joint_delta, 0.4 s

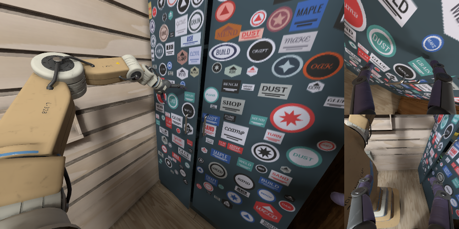R joints 117 53 -63 135 -46 28 -146, 274 -58 1076, 5 84 -53, 100 -8 -3, 126, tips 0 -74 146, 0 74 147. L joints -26 136 29 73 -28 17 -97, 640 470 1095, 85 -6 -52, 33 -71 62, 126, tips 0 74 146, 0 -74 147. Torso joints 339. Camera 113 60 1245, 72 59 -38, 63 -77 0

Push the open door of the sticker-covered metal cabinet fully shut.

R500500500500501500500500 L409516547439559471575500t500501501i500500500
